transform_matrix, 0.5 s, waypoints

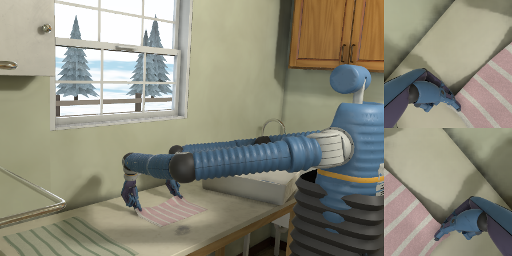R 786 221 21, -58 -1 -82, 82 0 -58, 2, tips 16 22 144, 16 39 141, 6 38 69, -9 36 57. L 787 496 21, -57 0 -82, -82 0 57, 0, tips 16 -25 145, 17 -42 143, 6 -37 68, -10 -36 57. Camera -521 1585 703, 66 -73 -16, -73 -68 5
right matrix: -0.004 0.815 -0.579 0.786 1.000 0.001 -0.005 0.221 -0.004 -0.579 -0.815 0.021; gripper: 0.002; thumb: 0.016 0.022 0.144; index: 0.016 0.039 0.141; middle: 0.006 0.038 0.069; ring: -0.009 0.036 0.057
left matrix: 0.002 -0.818 -0.575 0.787 -1.000 -0.001 -0.003 0.496 0.002 0.575 -0.818 0.021; gripper: 0.000; thumb: 0.016 -0.025 0.145; index: 0.017 -0.042 0.143; middle: 0.006 -0.037 0.068; ring: -0.010 -0.036 0.057

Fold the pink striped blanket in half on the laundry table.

right matrix: -0.003 0.818 -0.575 0.786 1.000 0.000 -0.005 0.221 -0.004 -0.575 -0.818 0.022; gripper: 0.000; thumb: 0.015 0.031 0.144; index: 0.018 0.030 0.137; middle: 0.006 0.038 0.067; ring: -0.009 0.035 0.058
left matrix: 0.001 -0.820 -0.572 0.787 -1.000 -0.002 0.000 0.495 -0.001 0.572 -0.820 0.023; thumb: 0.015 -0.035 0.145; index: 0.018 -0.030 0.137; middle: 0.007 -0.037 0.067; ring: -0.009 -0.035 0.058
